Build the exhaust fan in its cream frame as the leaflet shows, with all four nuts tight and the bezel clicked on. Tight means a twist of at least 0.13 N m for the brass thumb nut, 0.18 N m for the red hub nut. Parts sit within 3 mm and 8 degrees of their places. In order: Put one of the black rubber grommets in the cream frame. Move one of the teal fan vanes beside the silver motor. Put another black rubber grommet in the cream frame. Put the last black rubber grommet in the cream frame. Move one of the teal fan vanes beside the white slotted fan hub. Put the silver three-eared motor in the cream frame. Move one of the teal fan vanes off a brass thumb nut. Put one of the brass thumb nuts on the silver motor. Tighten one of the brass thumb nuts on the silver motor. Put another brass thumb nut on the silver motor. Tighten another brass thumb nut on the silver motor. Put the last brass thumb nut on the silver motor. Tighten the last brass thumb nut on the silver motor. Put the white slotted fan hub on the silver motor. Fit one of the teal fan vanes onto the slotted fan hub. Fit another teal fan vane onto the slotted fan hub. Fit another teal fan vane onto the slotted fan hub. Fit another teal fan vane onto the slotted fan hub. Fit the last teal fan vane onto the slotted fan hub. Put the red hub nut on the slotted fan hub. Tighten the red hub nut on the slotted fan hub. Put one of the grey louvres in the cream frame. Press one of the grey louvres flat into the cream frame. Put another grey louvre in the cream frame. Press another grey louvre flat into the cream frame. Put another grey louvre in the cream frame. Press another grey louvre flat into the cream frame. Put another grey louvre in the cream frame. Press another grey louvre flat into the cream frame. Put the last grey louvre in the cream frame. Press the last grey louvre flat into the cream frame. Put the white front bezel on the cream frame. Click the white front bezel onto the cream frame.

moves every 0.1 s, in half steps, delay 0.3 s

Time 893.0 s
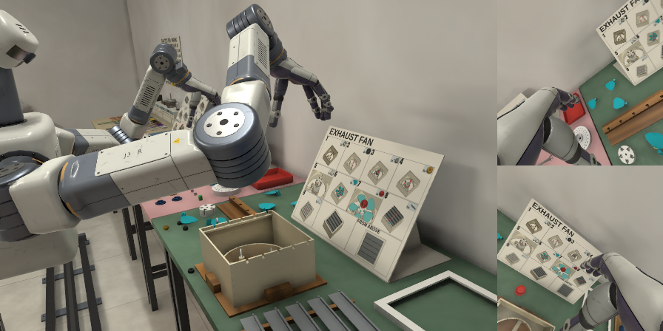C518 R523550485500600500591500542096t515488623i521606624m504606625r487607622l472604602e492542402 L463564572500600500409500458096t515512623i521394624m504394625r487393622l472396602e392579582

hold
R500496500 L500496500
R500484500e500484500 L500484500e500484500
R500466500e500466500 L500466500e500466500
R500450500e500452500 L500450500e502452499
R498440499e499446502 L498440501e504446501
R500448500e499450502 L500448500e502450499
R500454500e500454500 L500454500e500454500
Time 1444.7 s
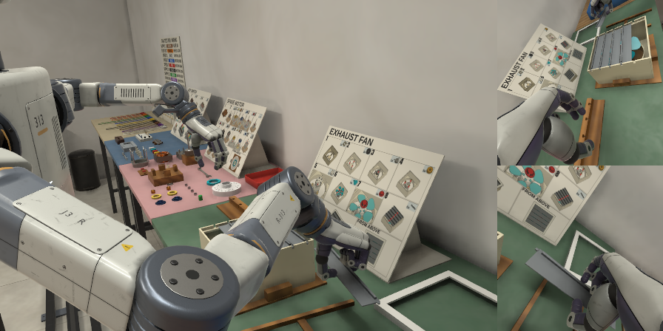C518 R534612428504600501594496532017t517525606i517568608m506545564r490542557l478542552e480565340 L464590545500600500413500549042t515481624i523424625m506425625r490460566l479461559e363535563

R402474569501496502500
R400480569501494502500e515506564
R402488569
R400492569500496500500
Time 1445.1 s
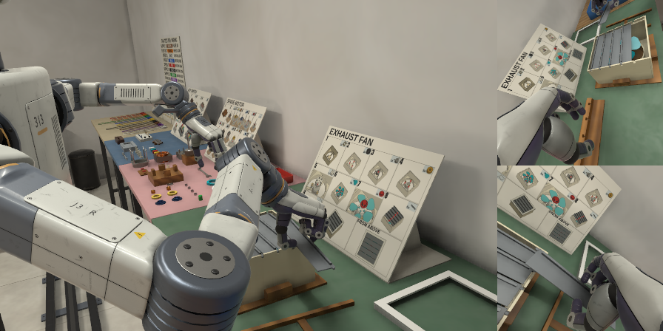C518 R517603440505600501593495535017t517525607i517568608m506545563r490543556l478542551e483565348 L464590545500600500413500549042t515481624i523424625m506425625r490460566l479461559e363535563

R400498569498496501500
R402506567498494501500
R409526563e488524580
R421542554501496502500e482528565
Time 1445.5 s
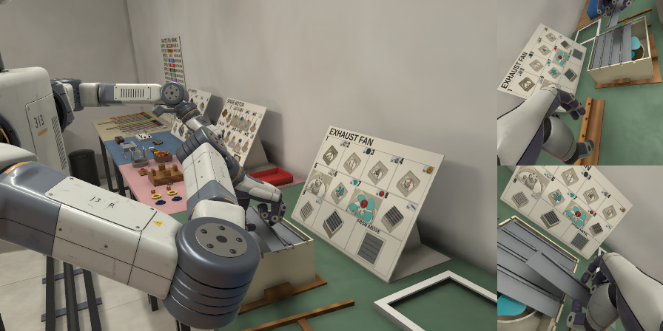C518 R500600452504600502593496538017t517525607i517568608m506545563r490543556l478542551e485568362 L464590545500600500413500549042t515481624i523424625m506425625r490460566l479461559e363535563

R453552533e482526536
R481552513
R498534501
hold
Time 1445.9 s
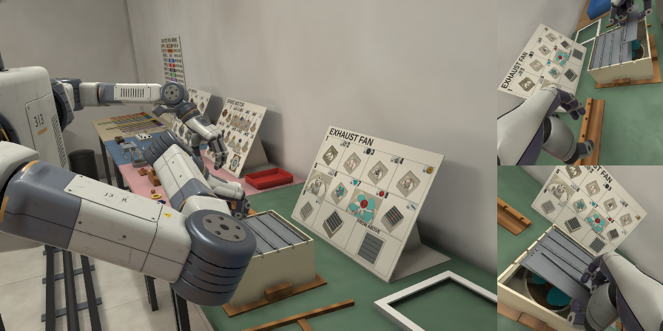C518 R480604466504600501591496541017t517525607i517568608m506545563r490543556l478542551e483572377 L464590545500600500413500549042t515481624i523424625m506425625r490460566l479461559e363535563

hold
hold
R498506501492494500500
R498512501485492500500
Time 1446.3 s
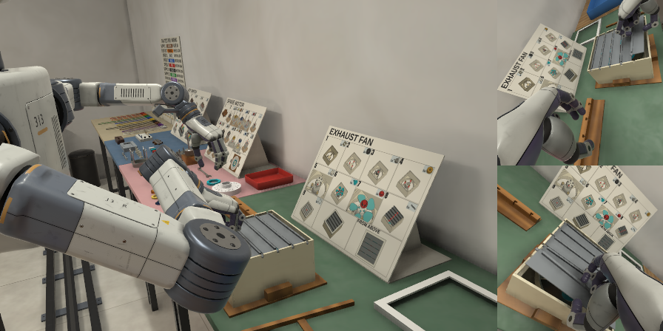C518 R477611467503600501591496541017t517525607i517568608m506545563r490543556l478542551e481576378 L464590545500600500413500549042t515481624i523424625m506425625r490460566l479461559e363535563

R498516501487492499500
R499516502
hold
hold
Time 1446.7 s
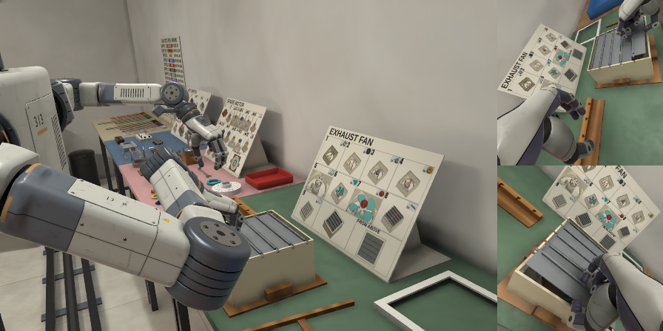C518 R477612467503600497590498544017t517525607i517568608m506545563r490543556l478542551e481575380 L464590545500600500413500549042t515481624i523424625m506425625r490460566l479461559e363535563

R499500498
hold
hold
hold
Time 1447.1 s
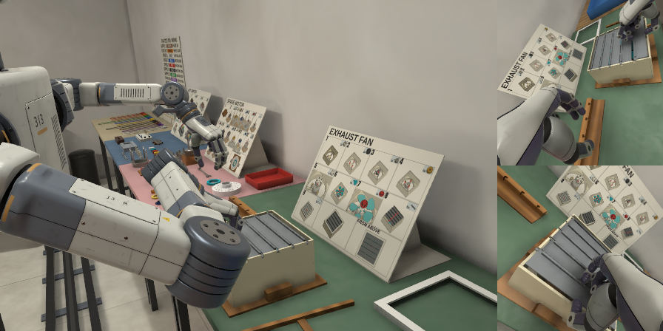C518 R477614467504600494589499546017t517525607i517568608m506545563r490543556l478542551e481575380 L464590545500600500413500549042t515481624i523424625m506425625r490460566l479461559e363535563

R502500499
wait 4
Rt500502499i500497499
Rt501500500i500499500
Rt500498500i500502500
Rt499495500i500505500
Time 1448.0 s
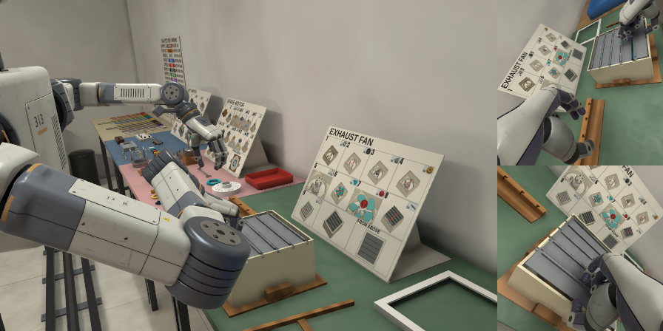C518 R477614467504600494589499545017t517525607i517568608m506545563r490543556l478542551e481575380 L464590545500600500413500549042t515481624i523424625m506425625r490460566l479461559e363535563

hold
Ri499504500m500499503r500499502l500499501
Rm500499505r500497503l501497503
Rm500500506r500498506l501498505
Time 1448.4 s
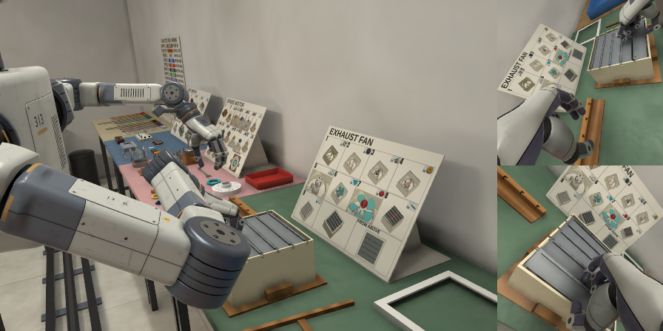C518 R477614467504600494589499545022t517522607i517571608m506545563r490543556l478542551e481575380 L464590545500600500413500549042t515481624i523424625m506425625r490460566l479461559e363535563

Rm500500506r500499504l501499503
Rm500499505l500500502
Rm500499504r500500502l500500502
R499496498m500499503
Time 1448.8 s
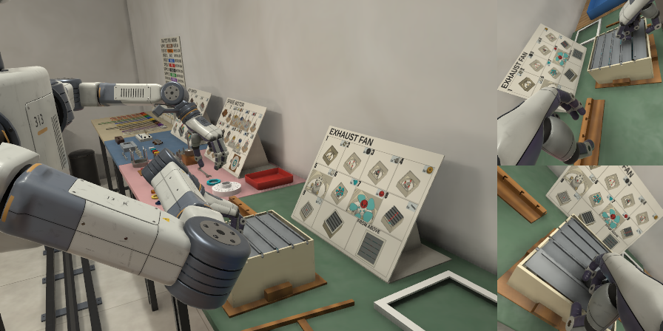C518 R477614467504600494589499545025t517520607i516574608m506545569r490540560l479539555e481575380 L464590545500600500413500549042t515481624i523424625m506425625r490460566l479461559e363535563

R499490498r500500502
R500484500r500500502l501500502
R493482498499502502500r500500502
R482482492500504508500r500500502
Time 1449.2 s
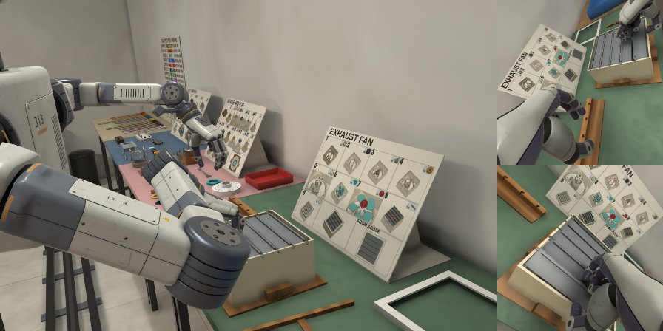C518 R477614467504600494589499546024t517520606i516574608m506543574r490540563l478539557e481575380 L464590545500600500413500549042t515481624i523424625m506425625r490460566l479461559e363535563

R472490489504506514500l500500501
R469500485504506515500r500500501e495512489
R474508488503506512500
R486512493
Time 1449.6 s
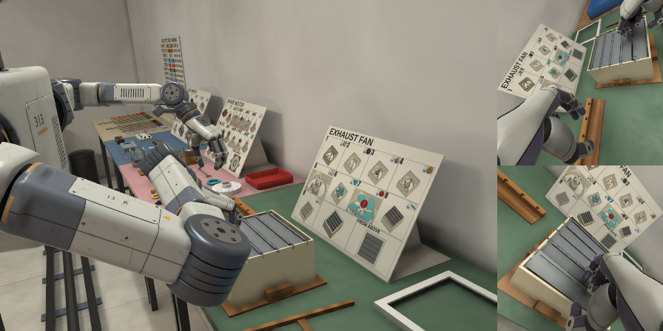C518 R474610466500600495590502544024t517520606i516574608m506543574r490540565l479539559e481575380 L464590545500600500413500549042t515481624i523424625m506425625r490460566l479461559e363535563

R496514499
R505512503501500502500
R507508504
R509506502
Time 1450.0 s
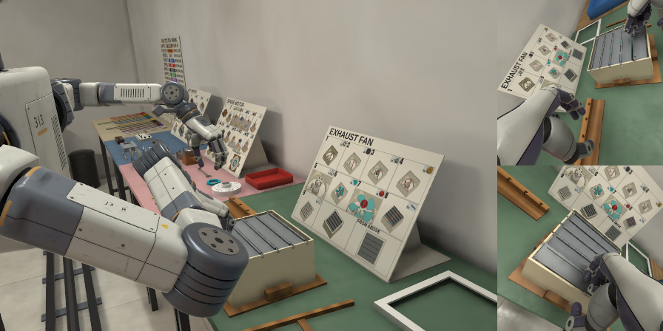C518 R470612464494600497591507541024t517520606i516574608m506543574r490540566l479539559e480577379 L464590545500600500413500549042t515481624i523424625m506425625r490460566l479461559e363535563

R509508502
R509508504
R509510504
R507508504
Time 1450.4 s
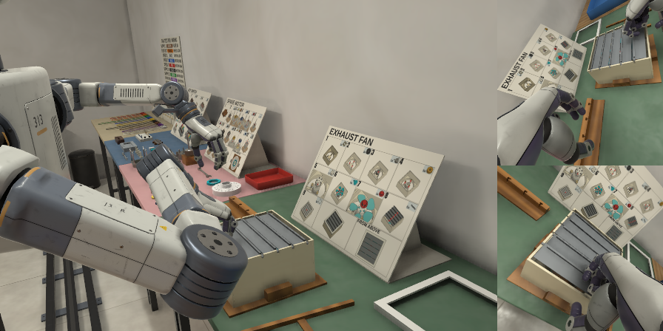C518 R471613465493600497591507541023t517520606i517573607m506543574r490540566l479539559e480578378 L464590545500600500413500549042t515481624i523424625m506425625r490460566l479461559e363535563

R507506502
R507502502
R505498503
R505496503
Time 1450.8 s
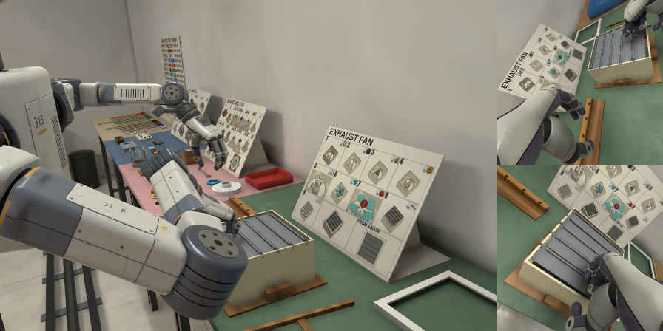C518 R473614465493600497591508541024t517520606i516574608m506543574r490540566l479539559e480578378 L464590545500600500413500549042t515481624i523424625m506425625r490460566l479461559e363535563

R502488501
R502480499i500503501
R498472501
R498468501i500501500
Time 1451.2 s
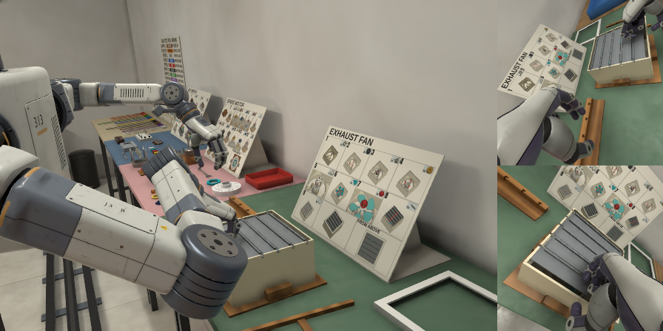C518 R473614466493600497591508541023t517520606i517572607m506543574r490540566l479539559e480578378 L464590545500600500413500549042t515481624i523424625m506425625r490460566l479461559e363535563

R498472501i500499499
hold
R500496500
hold
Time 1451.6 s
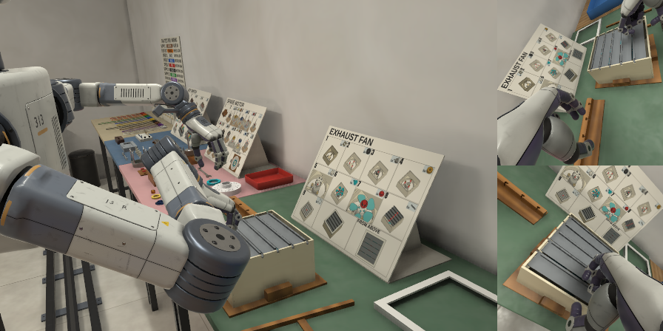C518 R473608466493600497591508541024t517520607i517575608m506543574r490540566l479539559e481576379 L464590545500600500413500549042t515481624i523424625m506425625r490460566l479461559e363535563

hold
Ri500500501
Rt500498504i500504506m500500504
Rt501491513i501513515m499502521
Rt502480517i503524516m498523542
Rt498473511i505524509m500555544
Rt499478504i506517502m501553528
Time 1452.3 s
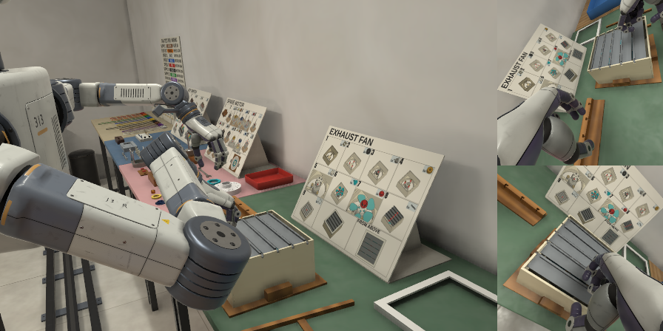C518 R473607466493600497591508541025t517519607i516575609m506543575r490540566l479539559e481575380 L464590545500600500413500549042t515481624i523424625m506425625r490460566l479461559e363535563

Rm502536509
Rt499495499m501518500
Ri501500500
hold
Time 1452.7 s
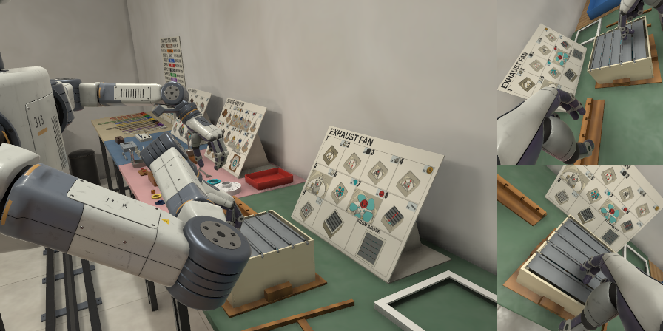C518 R473607466493600497591508541088t516493624i521603624m505589625r490540566l479539559e481575380 L464590545500600500413500549042t515481624i523424625m506425625r490460566l479461559e363535563

hold
hold
hold
R514484490t500514502i500488501m500492500
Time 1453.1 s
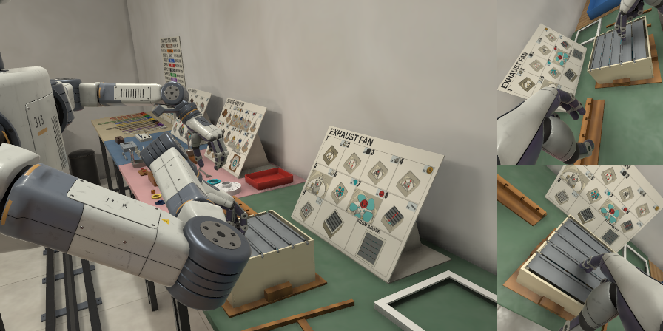C518 R473607466493600497591508541096t515488623i524606624m506606625r490540566l479539559e481575380 L464590545500600500413500549042t515481624i523424625m506425625r490460566l479461559e363535563

R534470481t500517502i500485501m500488500
R563472465501498498500t500515501i500486500m500488500e520470449
R584486451t500511500i500489500m500488500e518470427
R601492443501498498500t500511500i500487500m500488500
R605494442t500513500i500487500m500488500
R605498442501498498500t500512500i500488500m500488500
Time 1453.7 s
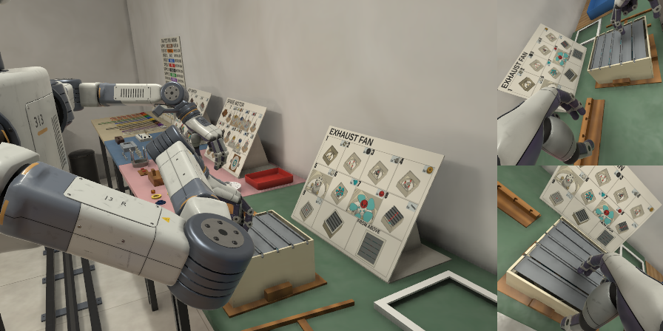C518 R479603462494600497591507542075t515503625i523591625m506595625r490540566l479539559e483572375 L464590546500600500413500549042t515481624i523424625m506425625r490460566l479461559e363535563

R603502442t500509500i500495500m500488500
R605508442501500496500t500502500i500496500m500495500
R603512442501500496500t500502500m500495500e494482446
R603520442t500503499i500497499m500498499e493484450
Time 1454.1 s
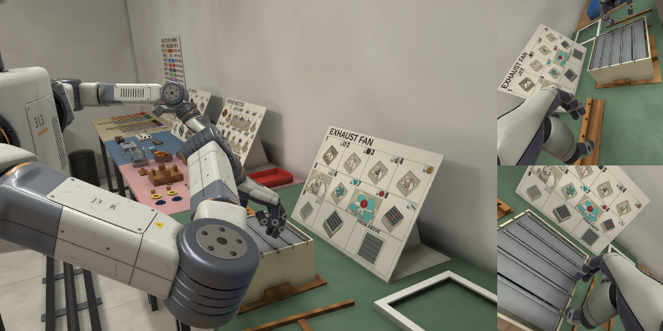C518 R499602451495600498590506543046t515517625i524576625m506581625r490540566l479539559e485568360 L464590545500600500413500549042t515481624i523424625m506425625r490460566l479461559e363535563

R601522443501498498500t500502500i500499500m500497500
R599530445501498498500t500504499i500498500
R599534445t500499500i500502500m500501500
R598540446501500496500t500499500i500501500m500499500
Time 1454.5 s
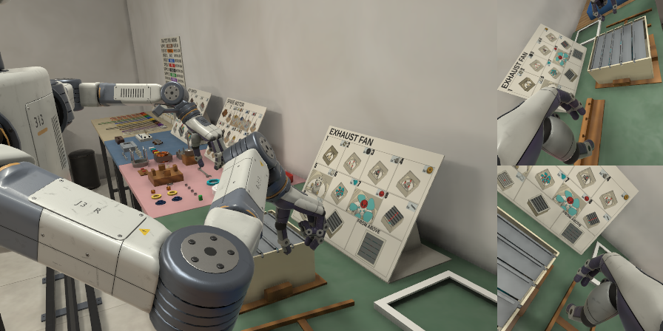C518 R520604440497600498590504543036t515521625i523571625m506573625r490540566l479539559e484565349 L464590545500600500413500549042t515481624i523424625m506425625r490460566l479461559e363535563

R598542446503500495500i500501500
R594546447m500499500
R594548447501498498500e502500508
R592548449501498498500e507500519
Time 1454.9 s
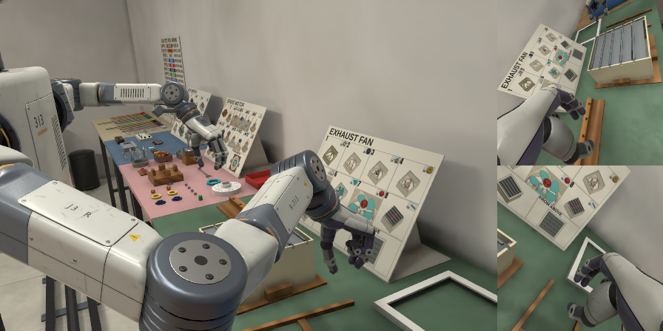C518 R539611429498600498590503544034t515523624i523572625m506572625r490540566l479539559e482564344 L464590545500600500413500549042t515481624i523424625m506425625r490460566l479461559e363535563

R585546453501498496500e508502525
R561548466
R534544481
R511528495
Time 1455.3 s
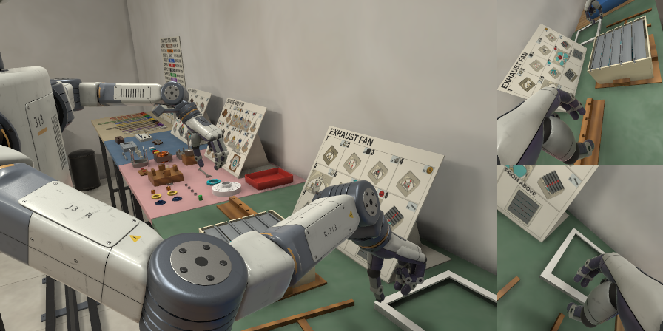C518 R558620419499600499589501545034t515522624i523572625m506571625r490540566l479539559e482565345 L464590545500600500413500549042t515481624i523424625m506425625r490460566l479461559e363535563

R502512499
hold
hold
hold
